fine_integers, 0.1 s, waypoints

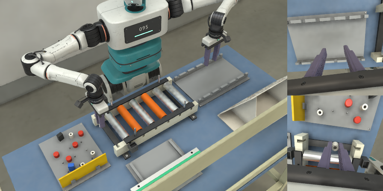R 383 -362 108, 1 -1 -100, -100 -8 -1, 19. L 331 296 159, 0 0 -100, 16 -99 0, 52. Base. Camera 1257 -589 1248, -60 31 -74, 48 88 -2
38281,-36155,10817,23028,-21311,221,1891,33068,29560,15890,-31302,-2554,3,5194,0,0,0

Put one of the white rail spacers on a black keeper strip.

36051,-29177,11943,23177,-21165,94,1033,33011,29620,15869,-31353,-2576,28,5139,-48,3,11
